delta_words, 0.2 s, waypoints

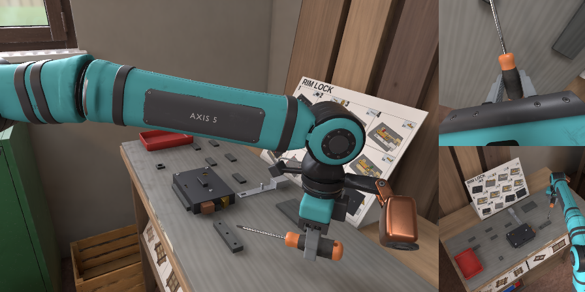R 172 404 455, 0 100 0, 43 0 90, 33. Camera 478, 0 41 91, 100 0 0

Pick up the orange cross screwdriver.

R left 13 up 2 near 3 cw 10 close 10
